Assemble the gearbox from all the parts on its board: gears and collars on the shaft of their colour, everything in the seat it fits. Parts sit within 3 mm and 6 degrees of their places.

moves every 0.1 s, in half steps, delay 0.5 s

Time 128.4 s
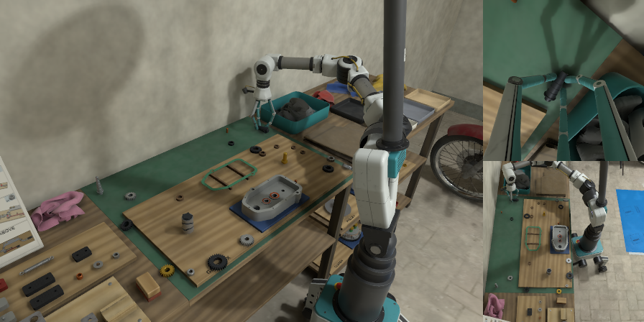C534 R530713640500600500567500574023t500477700i507505701m480511700e617633618

R506484494i497490497m499499500
R504482493
R504482493i498489497
R504482493t500508497m502499499
R504484493t500503499i494499499m504498499
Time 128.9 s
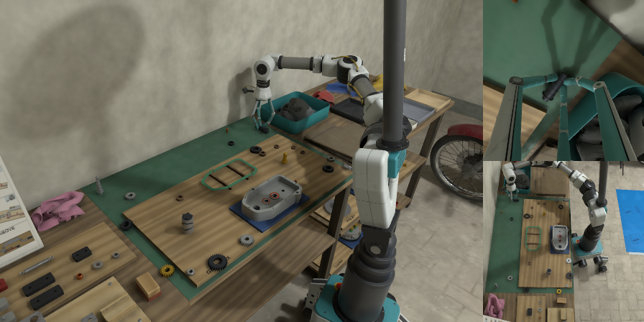C534 R530713640500600500567500574013t500480699i502506699m490507697e617633618

R504486493t500503500
R506486492t500496502i503504503m496503503
R506486492t500500502m499501503
R506486492t500502501i503503502m501500502
R508486492m504498500
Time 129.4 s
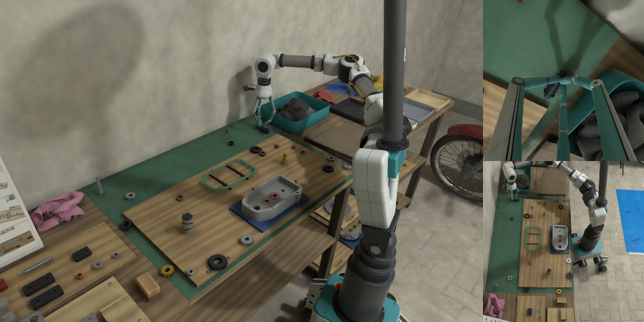C534 R531710639500600500567500574006t500486697i500497696m490505697e618632618

R508486492t500505500m505497500
R508486492m504497500
R508486492t500504500m505497500
R508488492t500505500m505497499
R508488492t500505500m505497499e504494499
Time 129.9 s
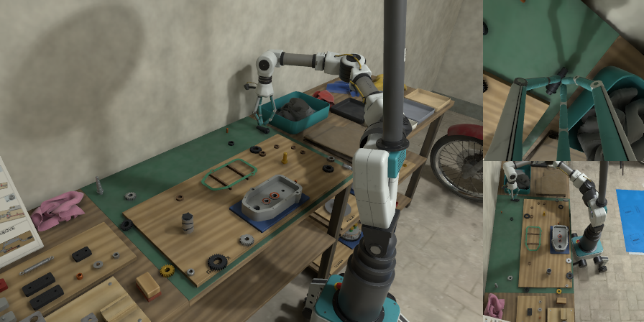C534 R531708638500600500567500574006t500487699i502501699m489506700e619631618

R506490492t500506500
Rt500505498i493496497m508495497
Rt500508496i489493495m513493495
Rt500508496
hold
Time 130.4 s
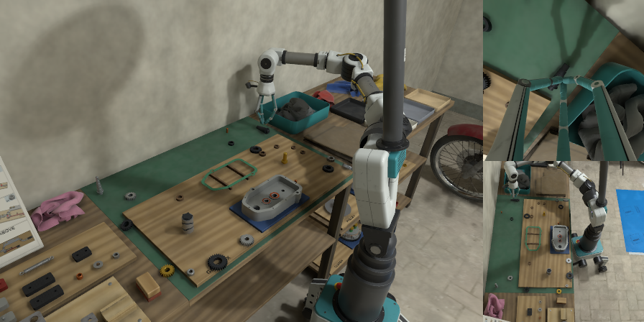C534 R533705637500600500567500574000t500492700i504502700m494504700e621631618

hold
R500496497500504500500t500506498i491494496m510494496
R500498497499508499500t500507498i490494496
R499498496499516496500t500505499i493496497m508496497
R497498497500522494500t500501499i498499498m503499498
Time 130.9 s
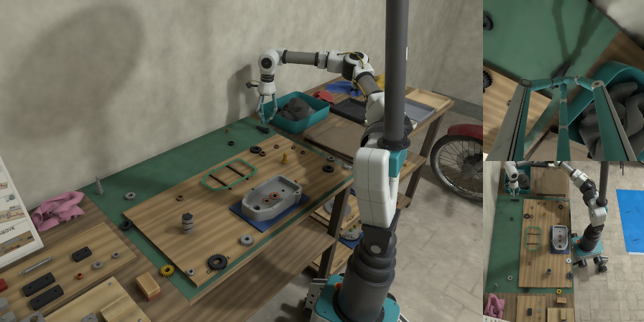C534 R534705636500600500567500574000t500494699i504503700m495503700e622629618

R496498499499532493500t500496500i505503499m496503499
R496500499499538493500t500499500i502501500m499501499
R494500497499542490500t500495500i506503500m495503500
R494498497499542490500t500497500i503501500m498501500
R494498497499544490500t500494500i506503500m495503500
R494498497499544490500t500498500i502501500m498501500
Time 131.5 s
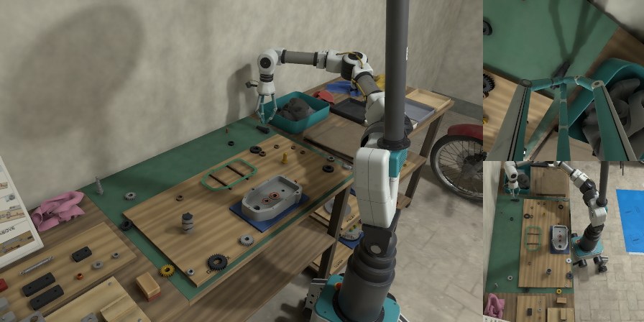C534 R534705636501600499572499570000t500494700i504503700m495503701e620629617

R494500500499544490500t500495500i505503500m495503500
R493500499499544490500t500498500i502501500m498501500
R493498499499544490500t500495500i504503500m495503500
R496498499499544490500t500498500i502501500m498501500
R496498499499542490500t500495500i504503500m495503500e465504490
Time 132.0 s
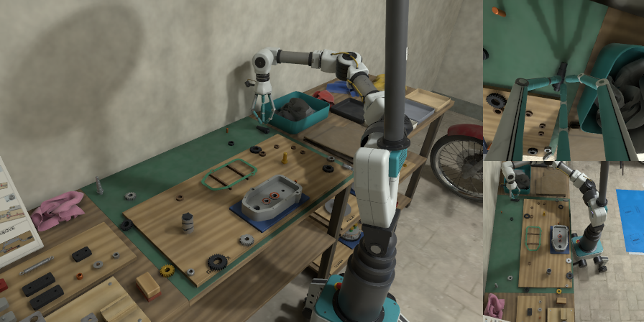C534 R532705636508600496589495544012t500487700i511506699m490506700e614629616

R494500500499542490500t500498500i502501500m498501500
R494498500499544490500t500495500i504502500m496503500
R496498499499544490500t500498500i502501500m498501500
R496498499499544490500t500495500i504503500m496502500
R497498497499542490500t500498500i502501500m498501500
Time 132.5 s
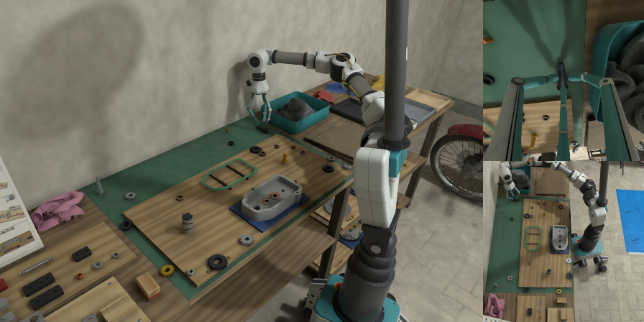C534 R531706636513599491598488513024t500481700i516509700m484509700e608630615

R497500497499538493500t500496500i504502500m496502500
R497500497499532493500
R499504499499520496500
R500508497500512497500
R500510497
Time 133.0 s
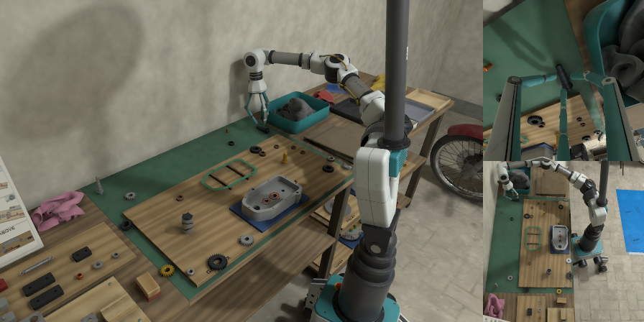C534 R530706636517597485596481482036t500476700i521512700m479512700e602631613

R500508497
hold
R500502497
hold
hold
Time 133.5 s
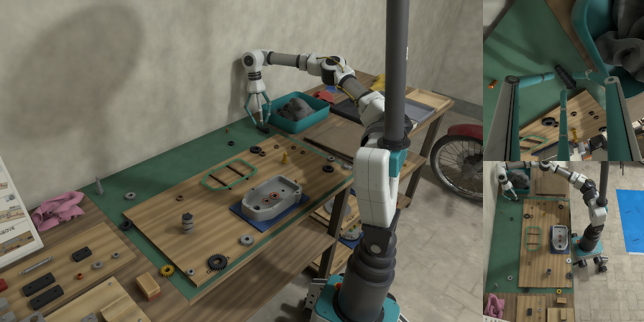C534 R529707636518596480590476463044t500472700i525514700m475514700e599633612

hold
R501498496
R501500496t500502499i498499499m502499499
R501504496t500501500i499499500m501499500
R501506496m501500500
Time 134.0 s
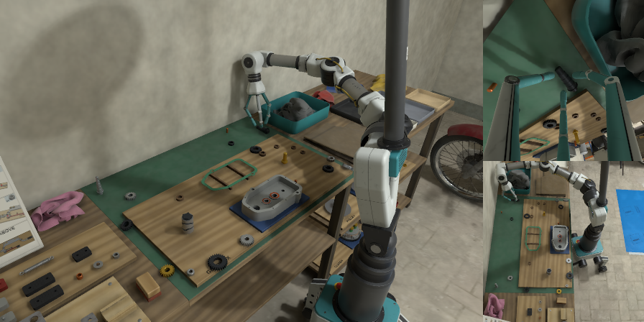C534 R529709636518596480589476462044t500472700i525514700m475514700e599634613

R500508494t500504499i495497499m506497499
R500508494t500501500i499500500m501500500
R500508494500498500500
R501508496
R501508496m499500500
R503508497t500501500m500499500
R503506497
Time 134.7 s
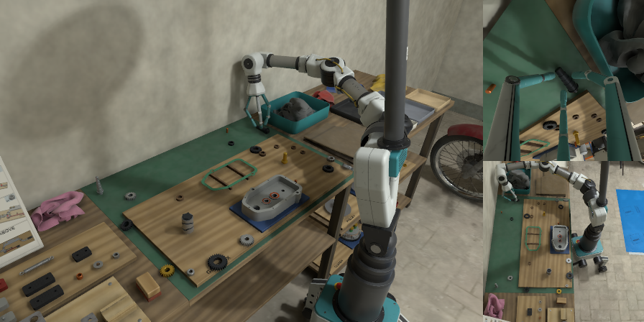C534 R529710636518596480589476462039t500474699i522513699m478513699e599634613

R503504497m501500500
R503502497
hold
hold
R500500497t500501500i499499500
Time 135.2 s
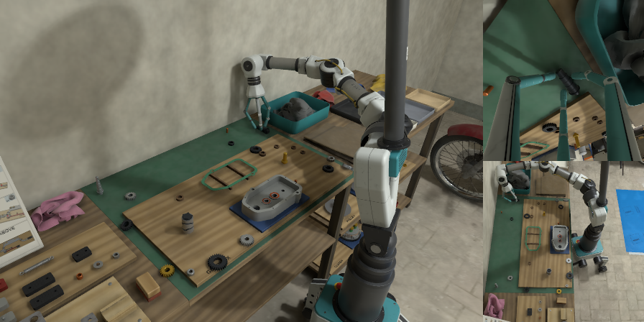C534 R529712636518596480590476463039t500474700i522513699m477513699e599635613

R500502497
hold
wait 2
Rt500504500i496498500m504497500
hold
Rt500504500i496498500m504498500
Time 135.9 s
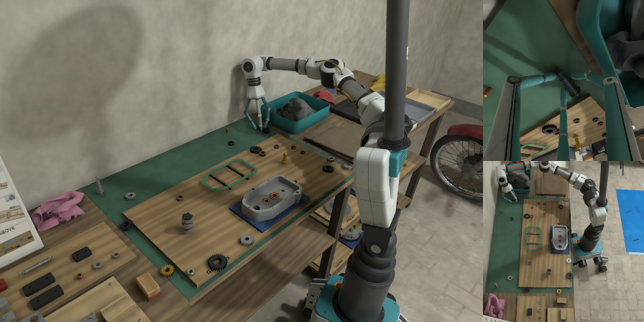C534 R529713636518596480590476463037t500476699i522513699m478513699e599636613

Rt500504500i496498500m504498500
Ri500500499m504498500
Rt500504500i500500499m500501500
Rt500504500m499501500
Rt500504500i501500500
Rt500504500
Rt500505500
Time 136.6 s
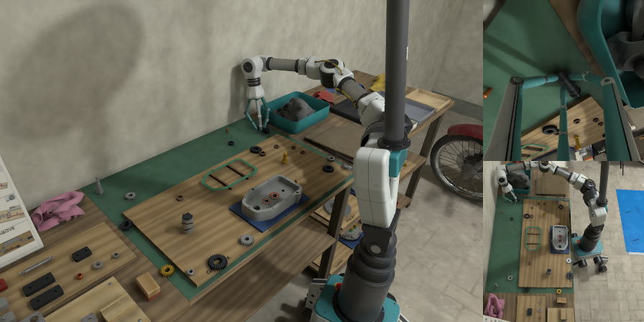C534 R529714636518596480590476463027t500481699i518510700m483510700e599636613

Rt500505500
R501496496t500505498i492496498m508496498
R501494496t500515493i477487491m522488491
R503490494t500525488i464479484m533481484
R503486494t500526488i461476481m529486486
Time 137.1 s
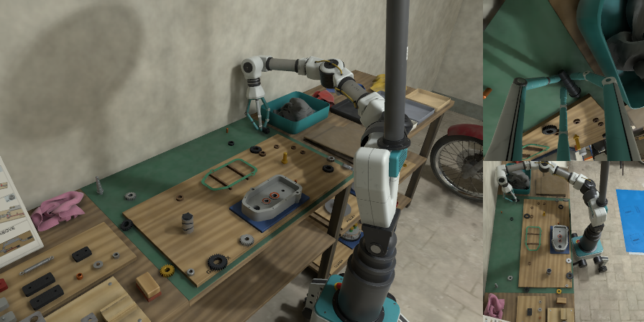C534 R529714636518596480590476463025t500487699i520511699m483510700e599636613

R501484493t500524489i462473480m521494491
R501484493t500522490i465472481m525490487
R501482493i467471481
R503482494t500523490i465470480m527489486
R504484496t500527487i461468476m530487483
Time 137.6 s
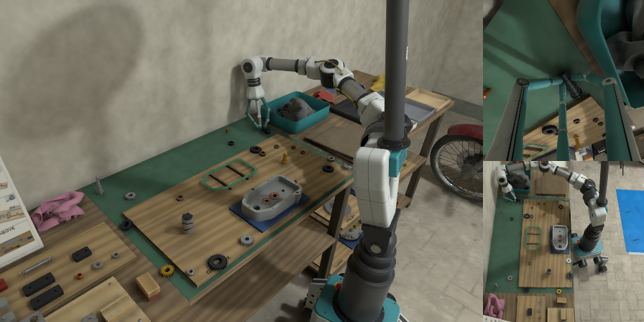C534 R529714636518596480589476463010t500493697i518513699m495500695e599636613

R503488497
R503490497
hold
hold
hold
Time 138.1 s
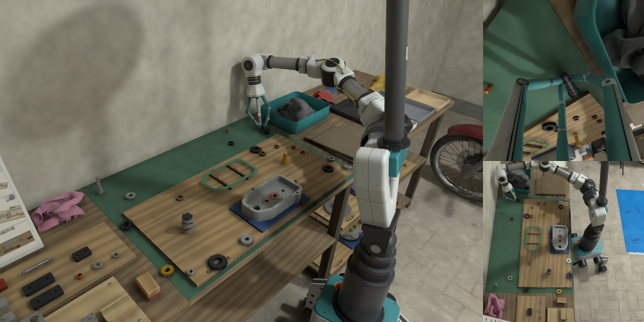C534 R529711635518596480590476463009t500493697i516513699m495498694e600635613

R504488496501500501500
R507478493503498503500
R508460489506494503500t500526488i462467476
R510448482508490506500
R513438470511484508500e541460504
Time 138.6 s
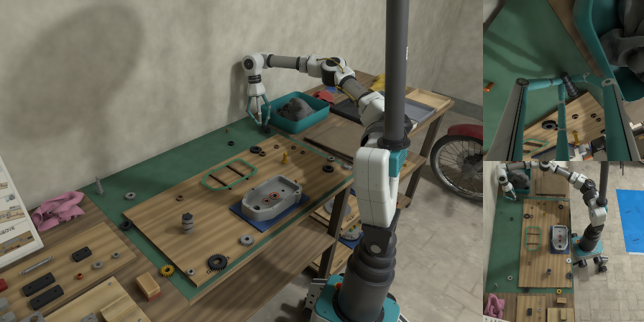C534 R529710635518596480590476463009t500493697i516513699m495498694e600634613

R514434458513476513500e554456506
R513436445514470514500
R508442435514466517500
R508448429514464517500
R510454428514462517500
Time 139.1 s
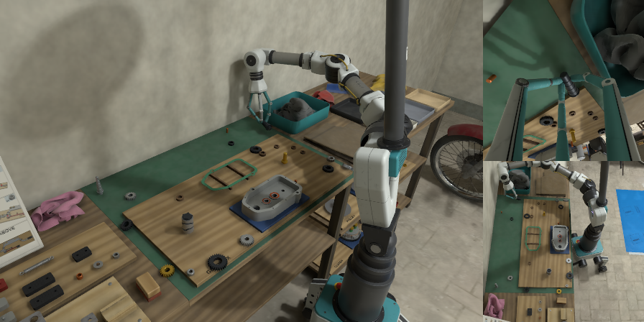C534 R530704634516598484592480465009t500493697i517513699m495498694e604631614

R511456426514460517500
R511456424513460518500
R513458425513460518500i461466475
R513462428510460518500
R511472435509460517500e542498503
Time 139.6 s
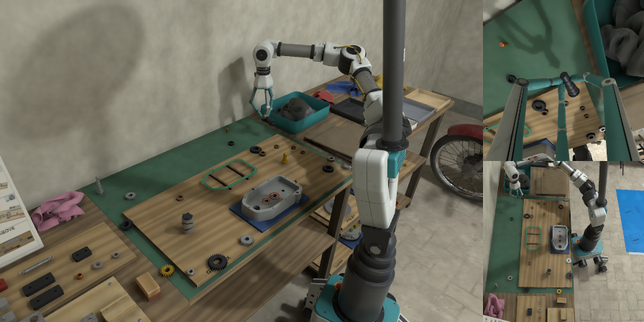C534 R532692623506600498599494486009t500493697i517513699m495498694e616622615

R508478441506458517500
R507482445501458516500
R507484448500456514500
R506488449499456513500
R507490448500456514500
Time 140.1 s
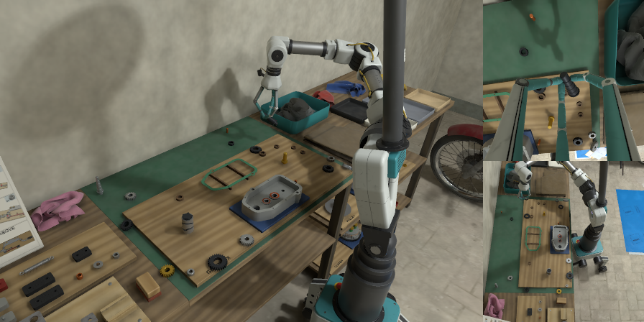C534 R533685608491599508599507515009t500493697i517513699m495498694e627619615

R506490446499456516500
R506488446499456516500
R504488448497456514500e527518504
R504490448499456513500
R504490448500456514500
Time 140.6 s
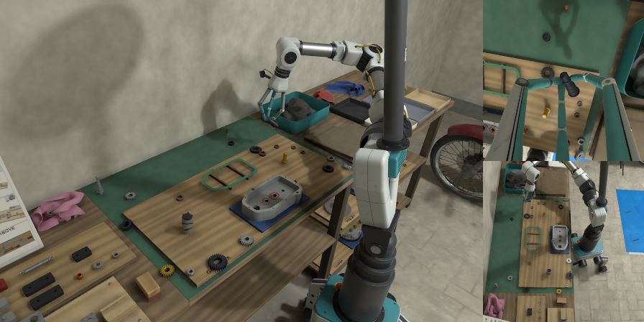C534 R534682597478597505587517545009t500493697i517513699m495498694e635620616

R507490448499456516500
R506490449497458514500
R506492449496458513500
R504492448493456513500
R503492449490456513500
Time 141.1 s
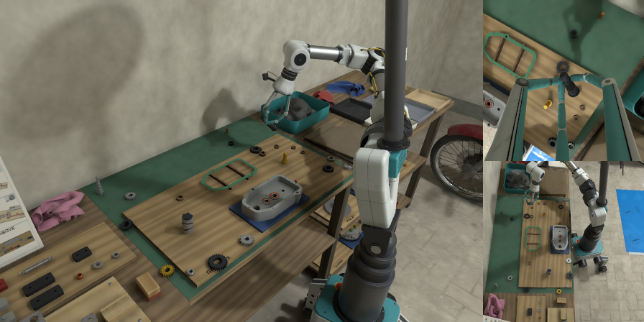C534 R534680586468595495566526571009t500493697i517513699m495498694e641624617

R504494448489456511500t500526489i461465474
R501496445489456511500e503518503
R501498442487458510500
R501496442487458510500
R503496443487456510500
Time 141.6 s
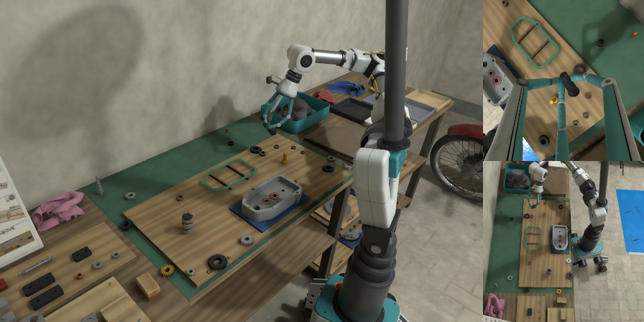C534 R535679575462590481537534586009t500493697i517513699m495498694e644628618

R501494445487456510500
R501494445487456510500
R501496445487458510500
R501498445486458511500
R500500446484458510500e466514503
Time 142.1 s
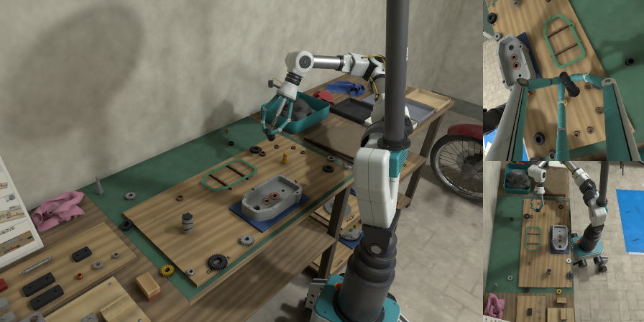C534 R535678563464586464509542590010t500493697i517512698m495497694e644632619

R499500445486456509500
R499498445484456507500
R500496443484458504500
R501498442482458501500
R501500439482458499500
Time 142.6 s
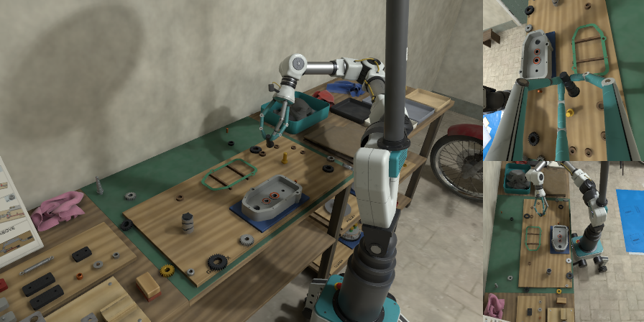C534 R536678550473578444475551582010t500493697i517512698m495497694e638636620

R501502439482458499500
R503502441482458499500
R504502442480458497500e425522487
R503500441480458497500e421522483
R503502441480460497500e418522477
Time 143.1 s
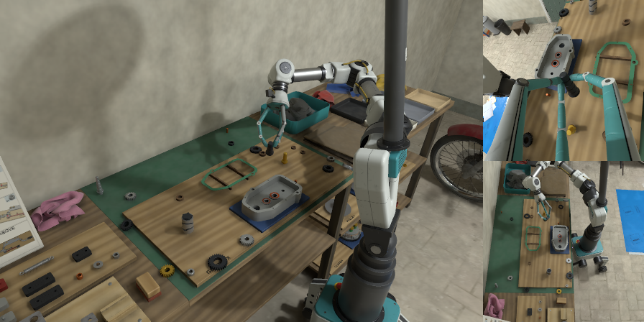C534 R537678539489571430451557566010t500493697i517512698m495497694e627638620

R501502439480460497500t500525489i460466473
R503500438480460497500
R500502435482458496500i461466474
R498506434483458494500
R496514434483460492500
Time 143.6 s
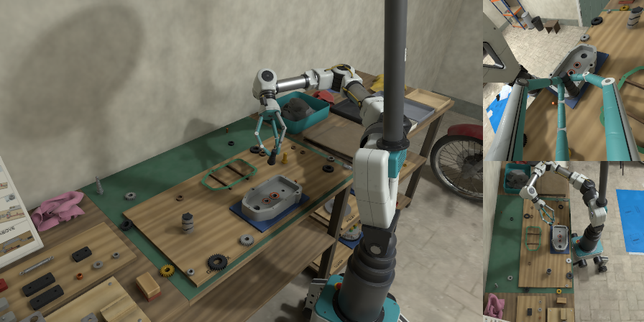C534 R538678525516559421435566536010t500493697i517512698m495497694e610642618

R494522438484464490500e411536448
R497528449487472493500e428532453
R499530462492480494500
R501528479494488497500
R503528489
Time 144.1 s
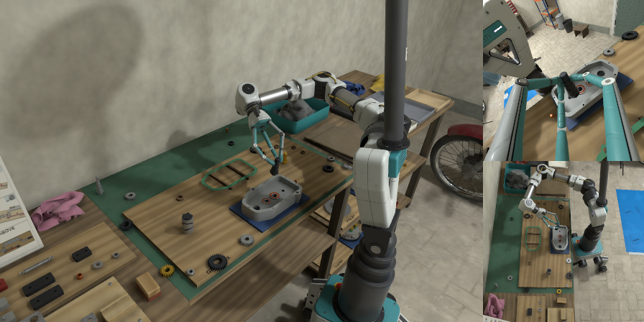C534 R540678514539548422430571509010t500492697i516512698m495497694e591648611

R501524496
R503518497
R501510499501500501500
R501506499
hold
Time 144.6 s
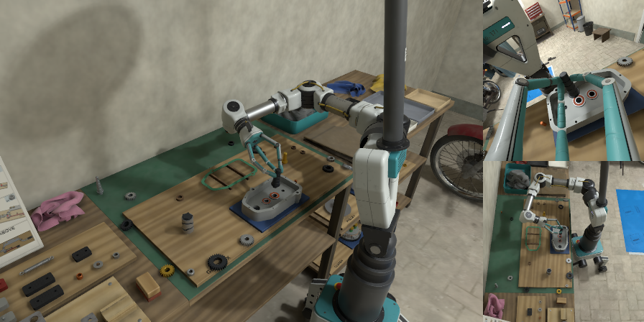C534 R540684505557539428435575488010t500492697i516512698m495497694e576655602

hold
hold
R501498496
R501502496500500497500i462465474
R500506497499500496500
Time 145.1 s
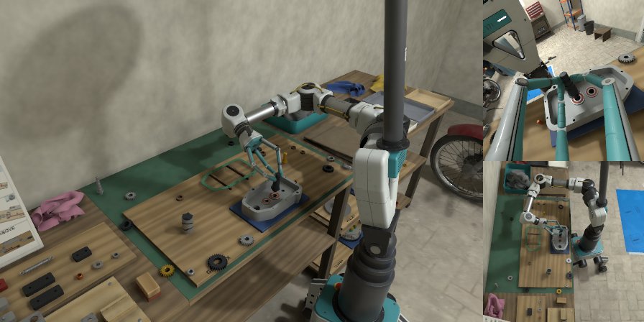C534 R540688505557539428434575488010t500492697i516512698m495497694e576657601

R497510497499500496500
R496512499499500496500
R497512497499500496500
R497510497499500496500
R496506496
R499502496
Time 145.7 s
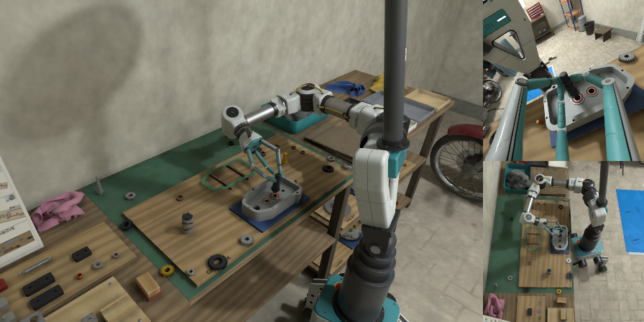C534 R540688505558538428435575488010t500492697i517511698m495497694e576658601

hold
hold
hold
hold
hold
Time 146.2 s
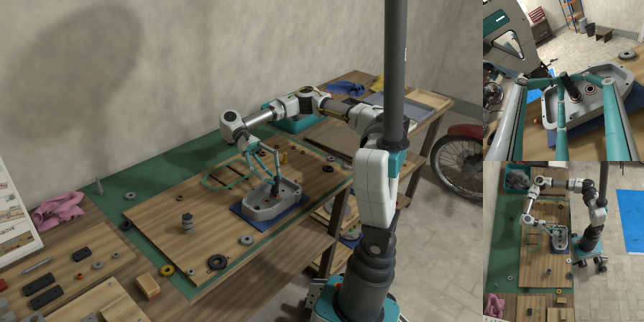C534 R539691505559535427438577487010t500492697i517511698m495497694e575661600

R503500497
R501500496
R501502496
hold
R501500499
R501498499e500496500
Re500496500
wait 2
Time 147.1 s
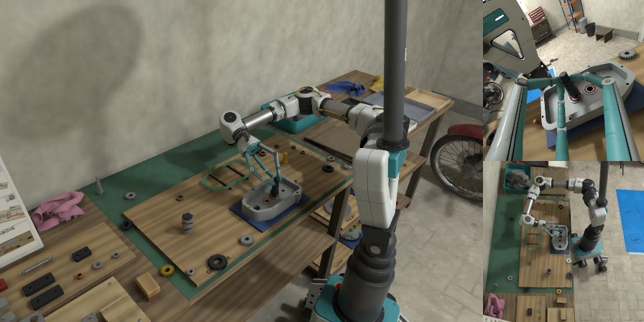C534 R539692504559535427438577487010t500492697i517511698m495497694e575661600

Rt500525490i462464473
R503498497
hold
R503500497
R503502497
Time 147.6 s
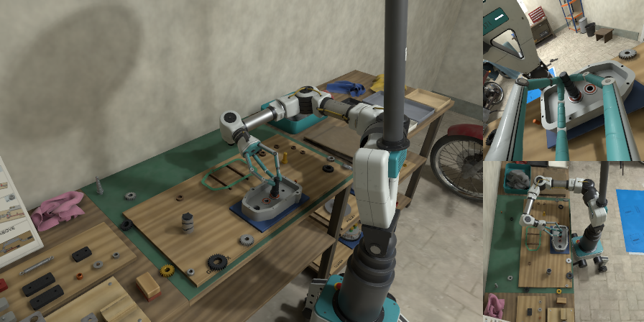C534 R539692504559535427438577487010t500492697i517511698m495497694e575660600

hold
R503502497
hold
R501502499
hold
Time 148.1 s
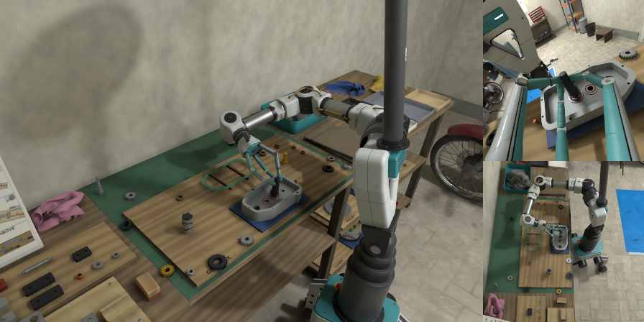C534 R539692504559535427438577487010t500492698i517510698m495496694e575660600

R500500497
hold
R500500494
hold
hold
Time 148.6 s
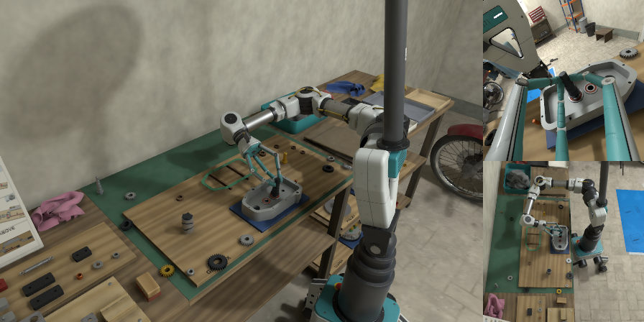C534 R540693504559535427438577487010t500491698i517510698m495496694e575661600

hold
R501496499
R500496500
R500494500
R497494500501500501500
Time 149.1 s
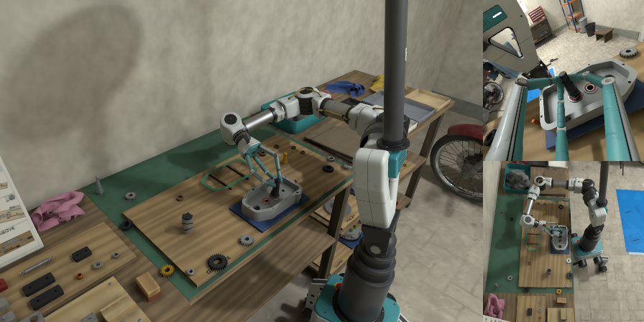C534 R540694504559535427438577487010t500491698i517510698m495496694e575661600

hold
hold
R499498499503500503500
R499498499504500504500
R499498499506500506500
R500498497506500506500
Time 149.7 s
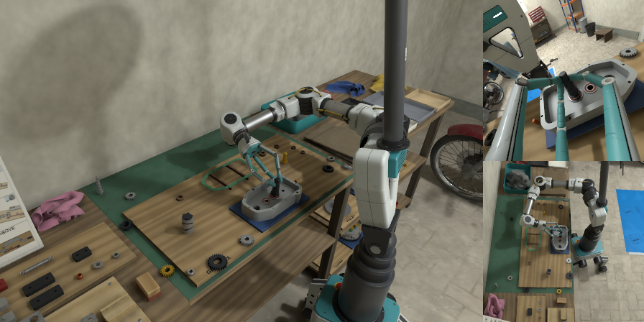C534 R540693504559535427438577487010t500491698i517510698m495496694e575661600

R500496497508500506500
R500496497510500507500
R500496497511500508500
R500498497510500510500
R500498497508500508500
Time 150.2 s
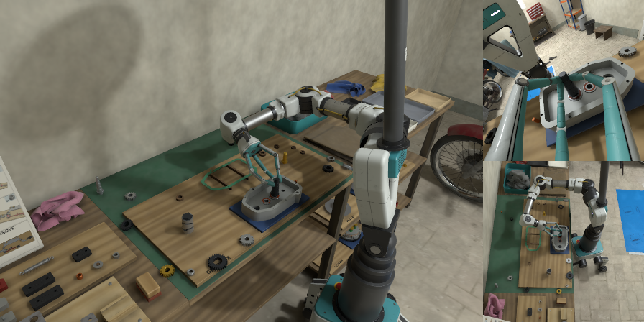C534 R539693505558538428436576489010t500491698i517510698m495495694e575660600

R500498497506500506500
hold
hold
R499498499501500501500
R499498499e500492500
